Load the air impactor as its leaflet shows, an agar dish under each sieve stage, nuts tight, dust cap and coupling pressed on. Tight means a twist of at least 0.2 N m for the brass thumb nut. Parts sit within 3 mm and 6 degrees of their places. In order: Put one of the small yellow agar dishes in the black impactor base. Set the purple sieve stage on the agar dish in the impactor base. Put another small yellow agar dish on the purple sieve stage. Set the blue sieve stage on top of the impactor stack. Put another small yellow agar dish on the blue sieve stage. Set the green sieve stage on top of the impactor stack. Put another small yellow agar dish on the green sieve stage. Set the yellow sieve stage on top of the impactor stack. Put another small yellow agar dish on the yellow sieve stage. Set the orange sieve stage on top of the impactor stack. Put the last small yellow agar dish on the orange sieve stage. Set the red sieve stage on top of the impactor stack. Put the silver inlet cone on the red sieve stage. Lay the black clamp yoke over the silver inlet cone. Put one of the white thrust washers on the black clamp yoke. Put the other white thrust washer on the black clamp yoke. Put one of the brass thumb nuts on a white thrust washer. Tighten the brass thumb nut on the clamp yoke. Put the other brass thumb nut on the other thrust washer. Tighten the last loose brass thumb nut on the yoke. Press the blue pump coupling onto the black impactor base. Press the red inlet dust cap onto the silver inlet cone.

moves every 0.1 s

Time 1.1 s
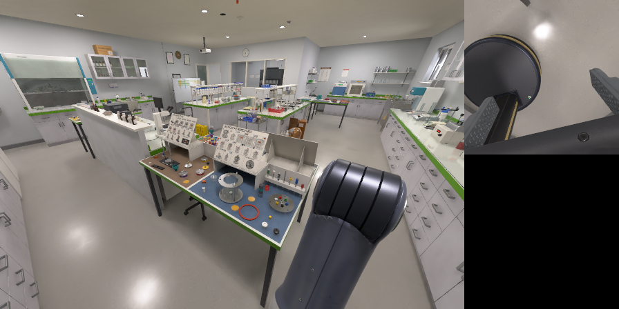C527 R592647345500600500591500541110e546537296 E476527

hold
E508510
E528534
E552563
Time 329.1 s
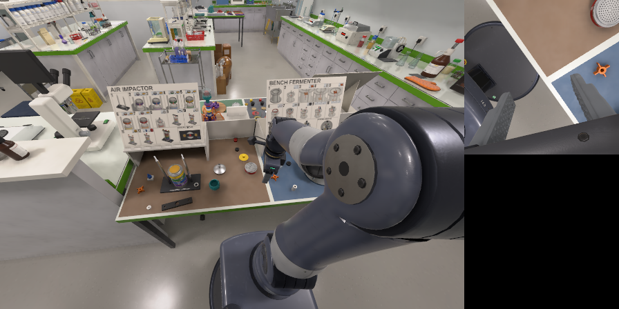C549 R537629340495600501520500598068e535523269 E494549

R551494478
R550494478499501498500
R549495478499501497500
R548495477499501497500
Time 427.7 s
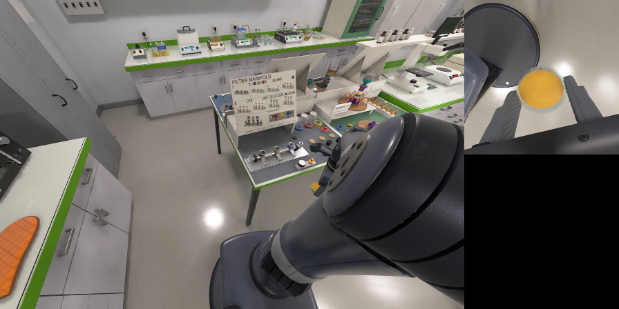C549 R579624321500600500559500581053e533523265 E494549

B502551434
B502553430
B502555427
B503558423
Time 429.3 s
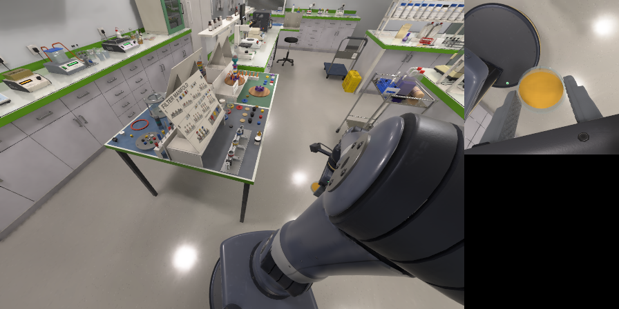C549 R579624321500600500559500581053e533523265 E494549

B502551433
B501547438
B501543444
B501539449
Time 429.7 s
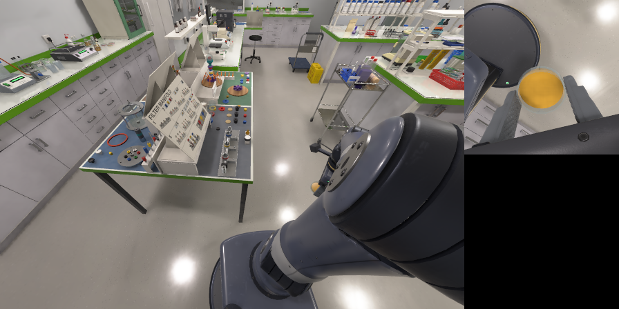C549 R579624321500600500559500581053e533523265 E494549

B501534454
B500530459
B500526466
B500521473
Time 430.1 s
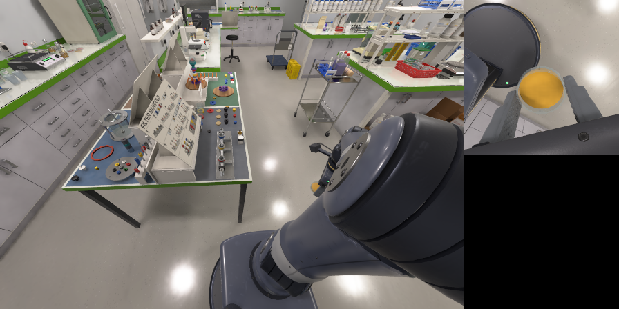C549 R579624321500600500559500580053e534523265 E494549

B500516479
B500510487
B500505494
B500502499
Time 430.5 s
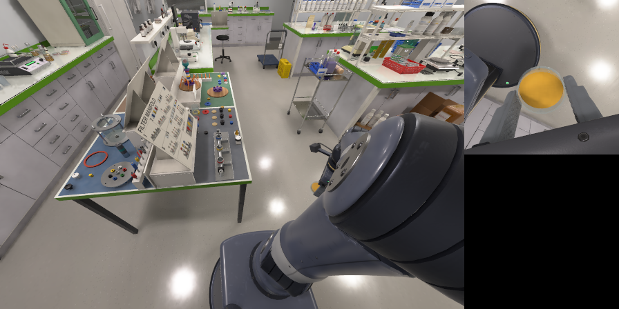C549 R579624321500600500559500581053e534523265 E494549

B500504500
B500510500
B500515500
B500520501
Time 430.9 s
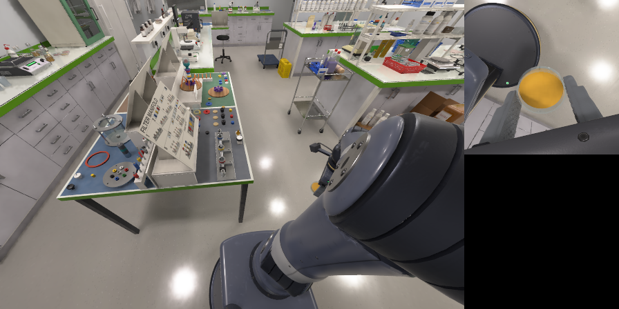C549 R579624321500600500559500581053e533523265 E494549

B500524500
B500528500
B500532500
B500537501
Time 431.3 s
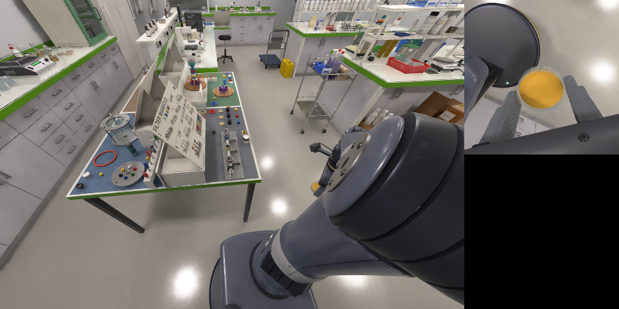C549 R579624321500600500559500581053e533523265 E494549

B500541501
B500545500
B500549500
B500553500
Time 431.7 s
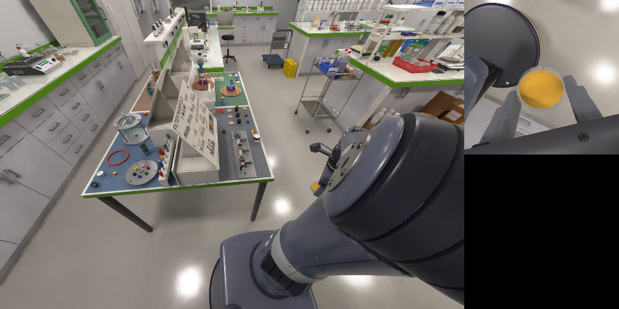C549 R579624321500600500559500581053e533523265 E494549

B500556501
B500558501
B500562500
B500564500
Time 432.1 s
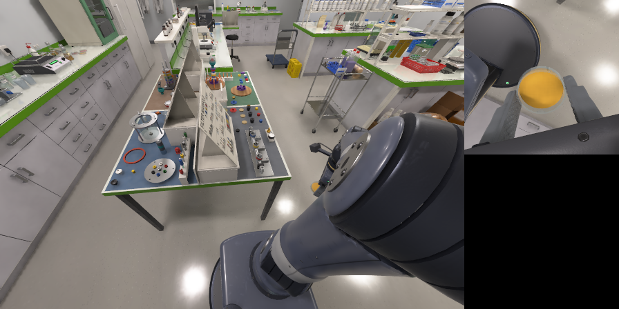C549 R579624321500600500559500580053e533523265 E494549

B500567501
B500569501
B500570500
B500572500
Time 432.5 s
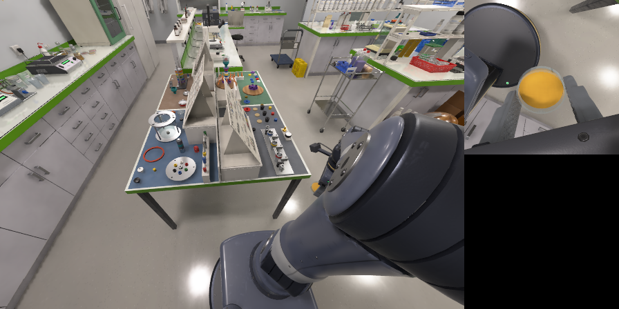C549 R579624321500600500559500581053e533523265 E494549

B500573501
B500573501
B500576501
B500575501
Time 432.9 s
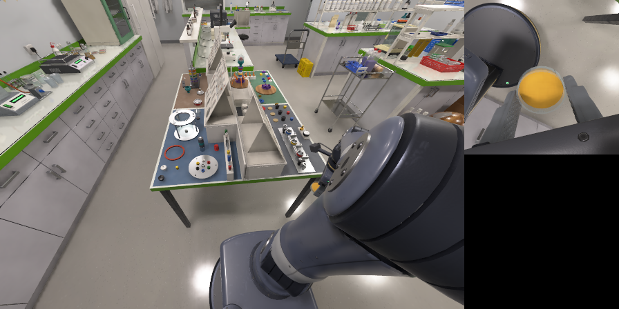C549 R579624321500600500559500581053e533523265 E494549

B500574500
B500574500
B500575501
B500573501
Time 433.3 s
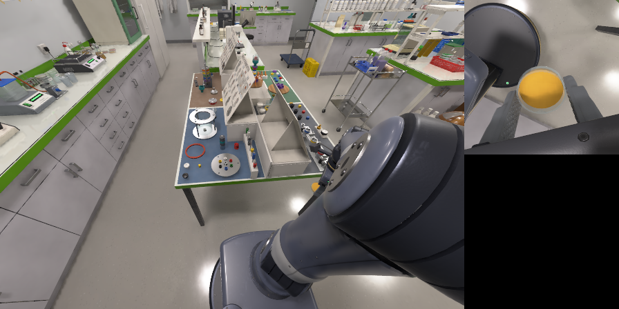C549 R579624321500600500559500581053e529523264 E494549

B500573501
B500570501
B500570500
B500566500
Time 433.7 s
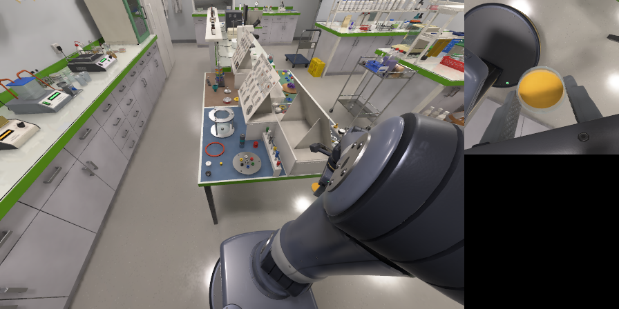C549 R579624321500600500559500580053e534523265 E494549

B500565501
B500562501
B500559500
B500555500
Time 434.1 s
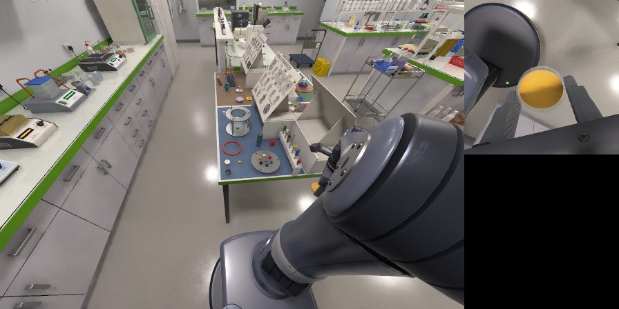C549 R579624321500600500559500580053e534523265 E494549

B500552500
B500550501
B500546501
B500542500
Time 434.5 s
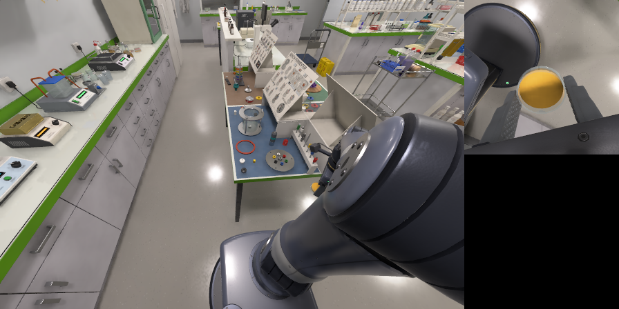C549 R579624321500600500559500580053e534523265 E494549

B500538500
B500533500
B500529500
B500525500
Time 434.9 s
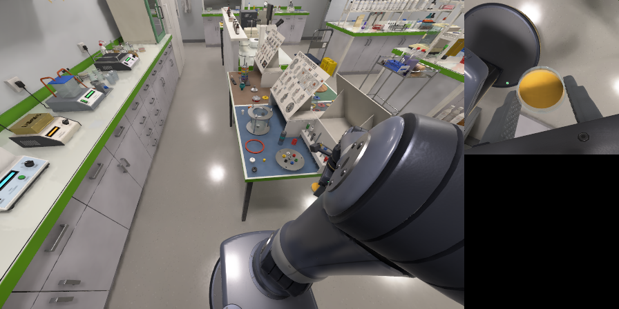C549 R579624321500600500559500581053e533523265 E494549

B500520501
B500515500
B500511500
B500506500
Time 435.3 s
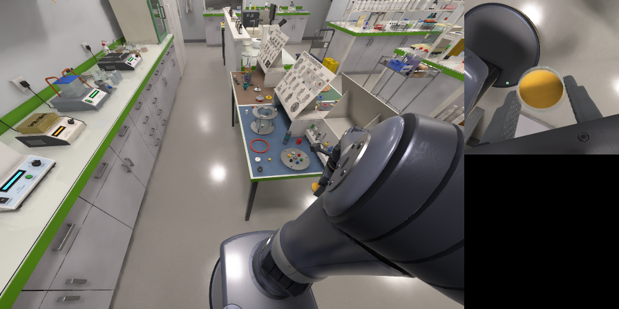C549 R579624321500600500559500581053e533523265 E494549

B500503499
B500504494
B500509488
B500514481
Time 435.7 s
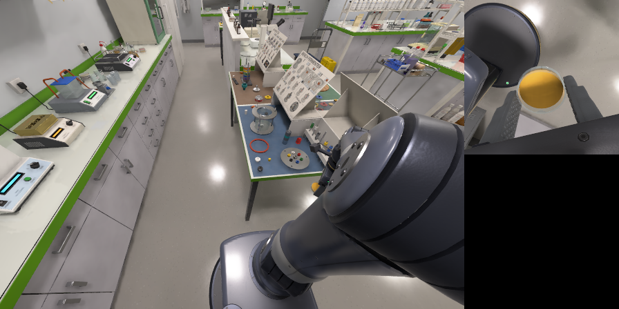C549 R579624321500600500559500581053e533523265 E494549

B501519474
B501525467
B502530461
B502534455
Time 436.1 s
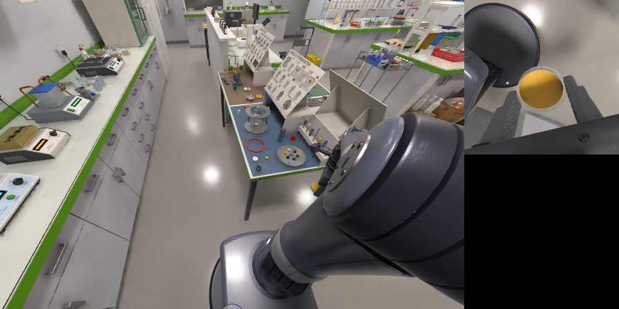C549 R579624321500600500559500581053e531523265 E494549

B503538450
B503542444
B504546439
B504550434
